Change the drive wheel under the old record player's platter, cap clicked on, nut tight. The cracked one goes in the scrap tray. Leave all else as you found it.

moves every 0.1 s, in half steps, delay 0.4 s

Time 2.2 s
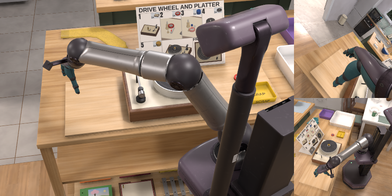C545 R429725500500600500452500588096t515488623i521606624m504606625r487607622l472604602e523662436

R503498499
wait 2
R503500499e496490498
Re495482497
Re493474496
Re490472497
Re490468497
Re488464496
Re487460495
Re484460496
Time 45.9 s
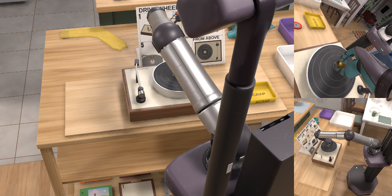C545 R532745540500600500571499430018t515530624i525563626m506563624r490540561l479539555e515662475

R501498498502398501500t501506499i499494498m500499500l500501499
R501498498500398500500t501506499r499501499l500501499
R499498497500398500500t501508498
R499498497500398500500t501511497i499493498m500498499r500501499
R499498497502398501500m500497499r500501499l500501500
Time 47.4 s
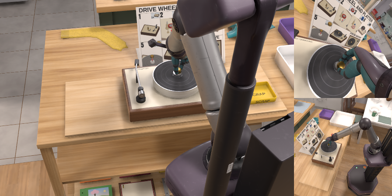C545 R532745540501600500528500596019t515529624i524563626m506563625r490543556l478542551e528630450

R501498498499438502500t502511497
R499498497499438502500t503513496e668540529
R500498496499434502500t503518495i497489497m500493498e667558526
R499498497498424504500t503519494i497488496e679588530
R499498497498412504500m500492497e684622533
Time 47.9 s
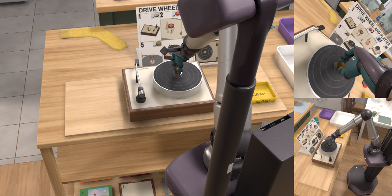C545 R532745540501600500475501597019t514529624i525563625m506564625r490543556l478542551e556628456

R501496498498404504500t504518494m500493497
R503496499498400504500
R503496499498398504500t504517495i498490497m500494498
R501496498498398504500
R502498496499398502500
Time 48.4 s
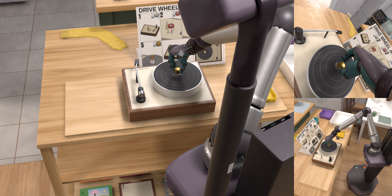C545 R532744540502600500427501569019t514529624i524562625m506563624r490543556l478542551e592641462

R502498496499398502500
R502500496497398501500t502516495m500495498
R502500496497398501500t502515496
R499500497498398499500
R499498497498398499500t501514496e412542562
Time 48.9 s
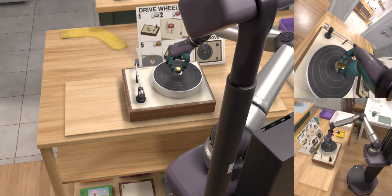C545 R532744540501600501400501501019t516529624i524563626m506563624r490543556l478542551e609669472

R499496497498400499500e408534553
R502494496498406499500e410524545
R502490496499420497500e419512532
R501482498499434497500e433502523
R499476497499452497500e447492515
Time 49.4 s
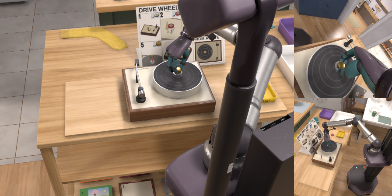C545 R532744540499600501427500432019t516529624i524563626m506563625r490543556l478542551e596681485

R499474497499468497500e460482508
R502478496499482497500e471480503
R501482498500490500500m500496499e481480501
R501488498
R499494497500498500500i499490497
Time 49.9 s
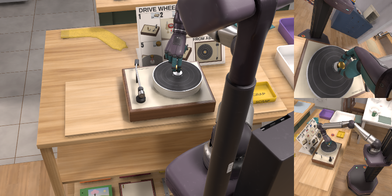C545 R532741540499600500470500405019t516529624i524563626m506563624r490543556l478542551e581684491

Rt501513496
hold
hold
hold
hold
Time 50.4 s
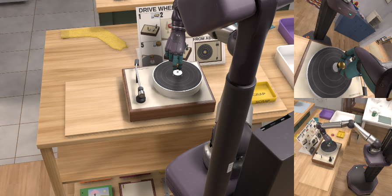C545 R532739540500600500476500403019t515529624i524563626m506563625r490543556l478542551e578680492

R499496497
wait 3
R506496497500510500500
R514492494500522500500
R533490486500544500500
R550490479500566500500
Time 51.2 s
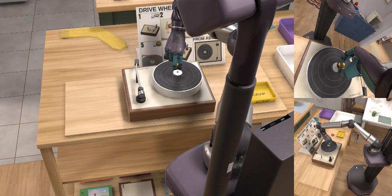C545 R532739540500600500476500403019t515529624i525563626m506563625r490543556l478542551e578680492

R574494472500592500500
R590500469500610500500e650464406
R599508464500620500500
R600516463501624503500
R598522462501626503500
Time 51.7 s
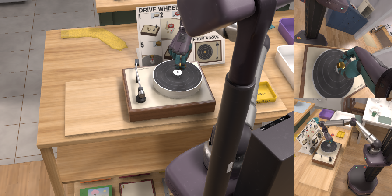C545 R539737537500600500444500417019t515529624i525563626m506563625r490543556l478542551e592676485

R597530463501626503500
R594538464499626502500
R589546466500626500500
R583558468500626500500
R577568471502626501500
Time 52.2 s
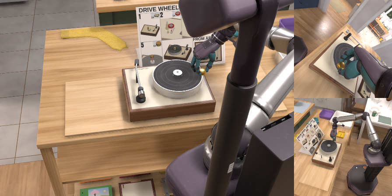C545 R558741531500600500401500483019t515529624i525563626m506563625r490543556l478542551e616668464

R571580474502626501500
R560586478503624499500t503513497i497490497
R545588483501616498500
R533586490501606498500
R523576494502584496500
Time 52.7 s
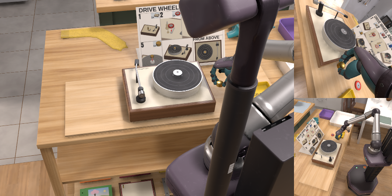C545 R577754524499600499434500575019t515529624i525563626m506563625r490543556l478542551e621650439

R517566498503560495500t501512497
R511550497503534495500t501511497i499490497m501497499
R504536497502516496500t501510497i499491497
R501522498
R498512499t501509498m500498499
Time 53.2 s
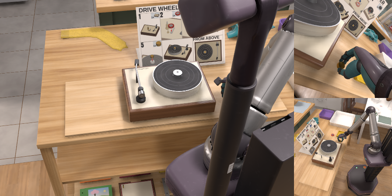C545 R584771522498600499496501600019t516529624i523563626m506563625r490543556l478542551e603642453

Rt501511497
Rt501514496i498491497m500497498
Rt501516496i498490497m500496499
Rt502517495m500495498
Rt502518494i498489496m500494498
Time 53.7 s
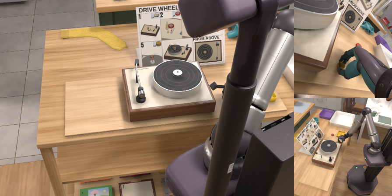C545 R585777522500600500507500600019t516528624i524562625m506563625r490543556l478542551e598645462

Rt502517495m500495498
Rt501509498i499494498m500497499
Rt500499500i500500501m500500501
R499498497t500498500i500502500m500502500
Rt500496500i500504500m500505500
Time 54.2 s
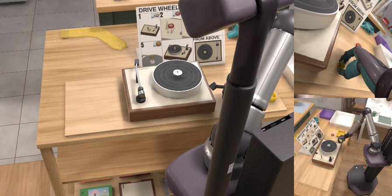C545 R585777522500600501507499600018t515529624i524562625m506563624r490543556l478542551e598645462

R499490497t500491500i500512499m500511500r500499502l500499501
R499480497i500513499m500512500r500497503l501498505
R496458500500498500500t500496500i499508500m500507500r500498506l500499503
R491432500500496500500i499502500m500501500r500499504l501498503
R478406504500494500500l501498503
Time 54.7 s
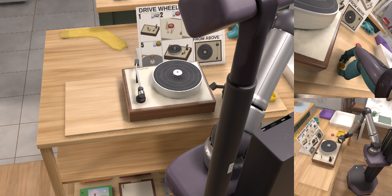C545 R585777522500600500507500600026t515525624i524566625m506566625r490543556l478542551e598645462

R460386510500492500500i500499500r500500502
R436380518500490500500r500500502l500500502
R416384525500490500500r500500502
R396400533500490500500r500500502l500500501
R383416539500490500500r500500502l500500501
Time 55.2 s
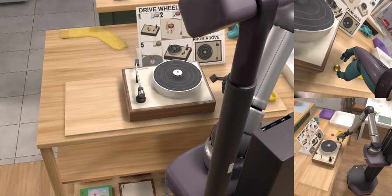C545 R583765523500600500504500600041t515519624i523575625m506574625r490540562l479539557e593637456

R373434543500490500500r500500502l500500501
R365450543499490502500
R365466543500492500500
R371478542500492500500
R389492533500492500500
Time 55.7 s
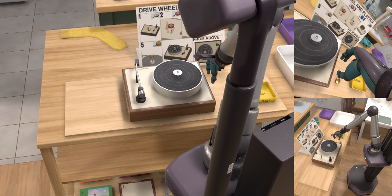C545 R563743529500600500497500600041t515519624i524575625m506574625r490540565l479539559e571624446

R417506523
R447514515500496500500
R474516506
R490512501
hold
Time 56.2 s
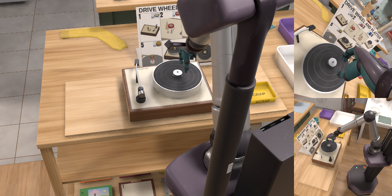C545 R535738539500600500491500600041t515519624i524575625m506574625r490540566l479539559e546625449

hold
hold
hold
hold
hold
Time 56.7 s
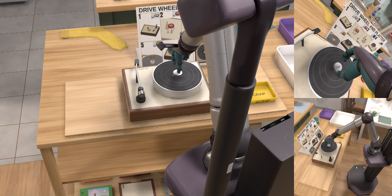C545 R531741540500600500490500599041t515519624i524575625m506574625r490540566l479539559e543626451

R503500499
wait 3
R503504499
R504510497
R504522497
R504530497
R503534499
R503530499
R501522498
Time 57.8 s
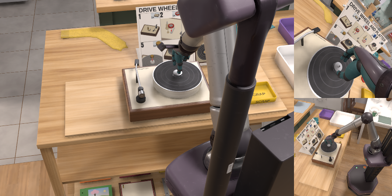C545 R532742540500600500490500599041t515519624i524575625m506574625r490540566l479539559e543626452

R501514498
hold
hold
hold
hold
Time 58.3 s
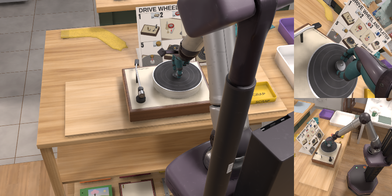C545 R532748540500600500490500599041t515519624i524575625m506574625r490540566l479539559e544629456

Rt500504500i500496500m500496500
hold
Rt500504500i500496500m500496500
Rt500504500i500496500m500496500
Rt500499500i500496500m500496500
Ri500499500m500501500
R502498496t501513497i499496499m500495498r500500499l500501499
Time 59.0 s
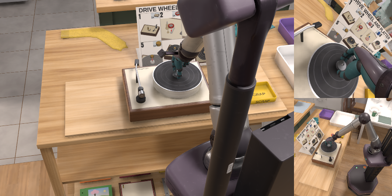C545 R532749540500600500490500599035t515522624i524572625m506571625r490540566l479539559e544629456

Rt502527493i499489497m500489496r500500497l501501498
R502496496t503535488i498483495m499484494l501501497
R501494498t502525492i498487496m499487495r500500497
R503492499t501523493r500500497l500500498
R503490499t502526491i498486496m500486495r500500497l500500498
R503486499t503530489i498484495m500484494r500500497l500500498
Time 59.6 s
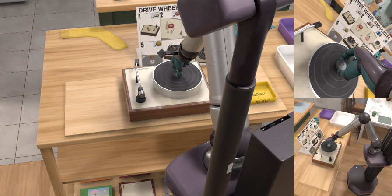C545 R532749539500600500490500599029t516525624i524569625m506569625r490540564l479540557e544629456

R503478499t503532488i498483495r500500497l500501498
R503470499l500501498
R501464498t502531488r500501498l500501498
R501456498
R500454500
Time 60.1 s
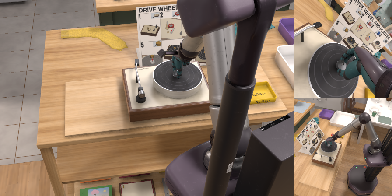C545 R532748539500600499490501599028t515526624i523569625m505569625r490540560l479540554e544629456

R500458500m500483493r499501499l500501499
R500466500
R501476498
Rr500501499
hold
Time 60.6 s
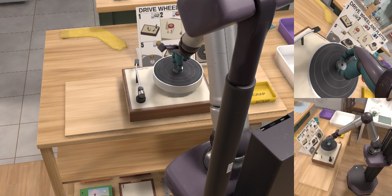C545 R532741540500600500490500599028t515526624i523569625m505569625r490541557l479541552e544626452

hold
R503486499
R501478498502498501500
R493464496502496501500
R477456492500492500500
R450454491500488500500
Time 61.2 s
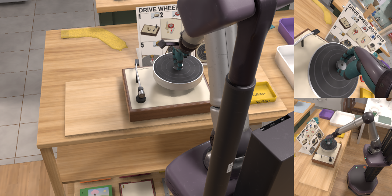C545 R532738540500600500490501599028t515526624i523569625m505569625r490542556l478542551e544625449

R424458489500484500500
R397470488500480500500
R381480486500476500500
R372488485500476500500
R369490486502476501500
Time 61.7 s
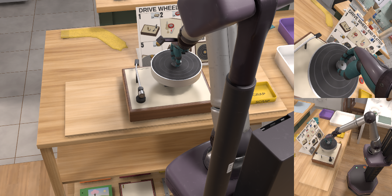C545 R528733539500600500486500599028t515526624i523569625m505569625r490542556l478542551e544623445

R367492485502476501500
R368492484502474501500
R369494482500474500500
R373494484500476500500
R373496482499476502500
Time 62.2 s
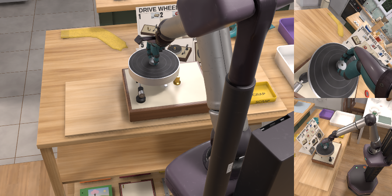C545 R503729537500600500470500595028t515526624i523569625m505569625r490542556l478542551e536624444

R375498483501476503500
R383510485501476503500
R393528488502476501500
R406554488500476500500
R419574490500476500500t501531488r500501500
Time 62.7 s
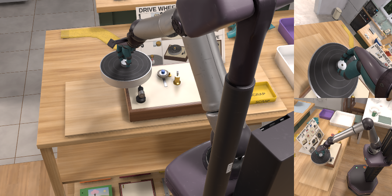C545 R475730534501600500453501588028t515526624i523568625m505569625r490542556l478542551e526629446

R430590492500474500500
R438600492501476503500
R451602494501478503500
R464598494501482503500
R480584496501486503500
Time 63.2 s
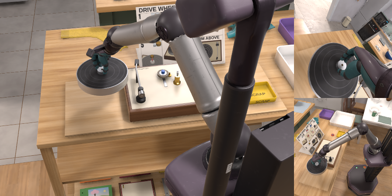C545 R452738531501600500438501578028t515526624i523568625m505569625r490543556l478542551e517638453

R490566497502490501500t505531488
R498546499
R503528499
R504514500
R503504499
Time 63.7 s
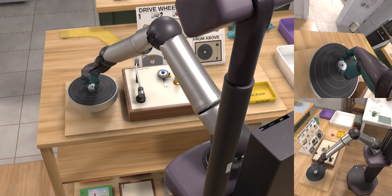C545 R441761530500600500426501568028t512526624i523568625m505570625r490543556l478542551e512652465

R503498499
hold
hold
R503500499t502516496i499492498m500491497
Rt499500500i500499500m500499500
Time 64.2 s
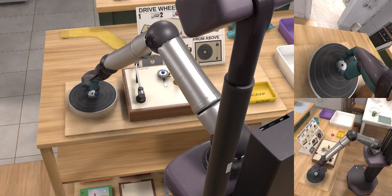C545 R441768530500600500425500566028t513526624i523568625m505569625r490543556l478542551e511657469

R503498499t500498500i500502500m500502500
R504496497t500497500i500504500m500504500
R504488497500502500500t501490500i500511500m500511500r500499502l500499501
R507476499499506502500t502488500i500513500m500512500r500500504l501498505
R517456502499512502500t502492500i500507500m501506500r500499504l500499503
R534438509500520500500t501498500l500498505
R558422515500530500500r500497504l500499504
R582414521500536500500m500499500r500498504
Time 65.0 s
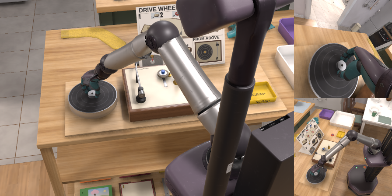C545 R441767530500600500426500567049t514515624i523579625m505580625r490542558l478541553e511656468

R604414526500540500500r500499504
R614416529500542500500l501500501
R622426531498544499500r500500502
R622434534498544499500
R628448537499544497500
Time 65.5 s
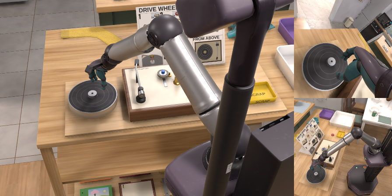C545 R453752534499600500441499581053t515513624i523581625m506581625r490540564l478539558e513644458

R630462536501544498500
R633478535501544498500
R636494534500544500500
R639508534500542500500
R637520533500542500500
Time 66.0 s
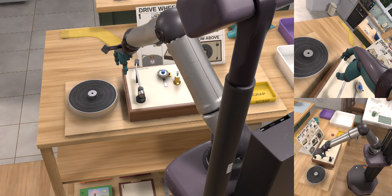C545 R476739540500600500467500594052t515513624i523581625m506581625r490540566l479539559e516636450

R624532528501538498500
R602536525501532498500
R572532518500522500500
R544524510500514500500
R523514503
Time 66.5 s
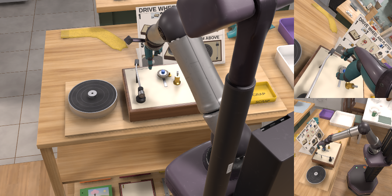C545 R505740547500600500498500600052t515513624i523581625m506581625r490540566l479539559e518634449

hold
hold
hold
hold
R501506498t500512500i500488500m500488500
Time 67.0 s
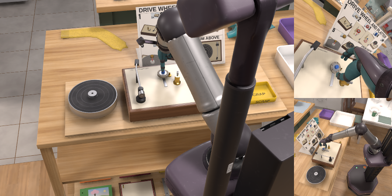C545 R517746550500600500512500599052t515513624i523581625m506581625r490540566l479539559e517638454

R499516497
R499524497t500511500i500488500m500487500
R499524497t500510500i500495500m500494500
R501518498t500503500i500495500m500494500
Rt500504500i500495500m500496500
Rt500503499i500498500m500498499
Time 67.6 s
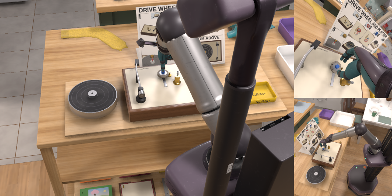C545 R517748550500600500512500599032t515523624i523570625m506570626r490540566l479539559e517639455

Rt501515496i499494498m500493497r500501498l500500499
Rt501505499i500497499m500497499r500501500l500500501
Rt501512496i499493498m500493498r500500498l500500498
R503502499t501506498i500496499m500497499l500500499
R504506497t500499500i500501500m500501500r500500499
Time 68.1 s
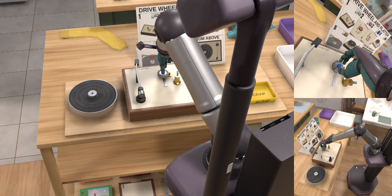C545 R517751550500600500512500599016t515531624i523563625m506562625r490540566l479539559e516640456

R502514496t499489503i501506502m500507502r500500501l500500501
R502520496t499487504i501507502m500508503r500500502l500500502
R502522496
R503518499m500502500
R503510499i500501500
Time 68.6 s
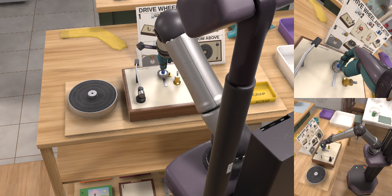C545 R517751550500600500512500599002t516541621i523558624m506557623r490540564l479539558e516640456

R503504499
hold
hold
Rt500507499i500495500m500496500
hold
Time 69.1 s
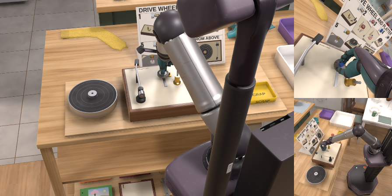C545 R517755550500600500512500599019t515530625i524564625m506564625r490540566l479539560e515642458

Rt500506500i500494500m500496501
R501498498t500504500i500499500m500501500
Rt500503499i499497499m500498499
R501496498t501513495i498492497m500493496r500500498l500500498
Rt502522490i498486495m499487494r500500497l501500497
R501494498t503525489i498485494m499486494
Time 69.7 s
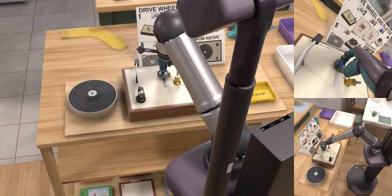C545 R517755550500600500512500599011t515535625i524560626m506561626r490540566l479539560e515642458

R503492499r500500497l501501497
R503490499r500500497
Ri496487495r500500497l500500498
Rm500487494r500500497l500500498
R501496498
Rr500501497l500501498
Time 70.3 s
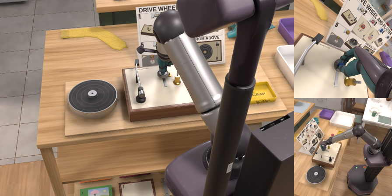C545 R517755550500600500512500599006t516538623i525558625m506560625r490540562l479540556e515642458

hold
hold
R503498499t502519492i498489496m499489495r499501499l500501498
Rt502517494i498490497m499491496
R503494499t501515494i498491497m499492496r499501499
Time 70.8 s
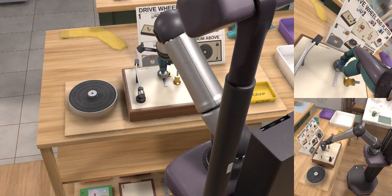C545 R517754550500600500512500599005t515539623i524558625m507560625r491541557l479541552e516642458

R501492498t501513495i498492497r500502499
R499486497t501512495
R496482495t501512496i498493498m500493497
R482480491t501512496i498494498
R470484484m500494498
R456494476t501512496
R446506473t501511496
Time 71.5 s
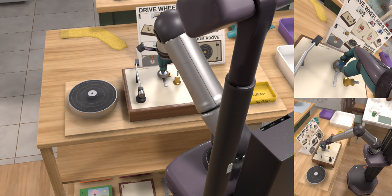C545 R517753550500600500512500599006t515538623i524557625m506559625r490543556l478542551e516641457

R446522473
R454534475
R468540483
R482540488
R492534494
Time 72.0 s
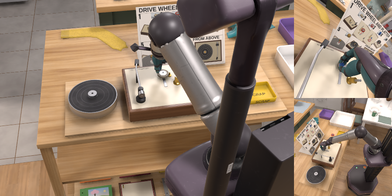C545 R510751547500600500512500599006t515537624i524558625m506560625r490543556l478542551e511641452

R497526496
R499516497
hold
hold
Rt502511496i499495498
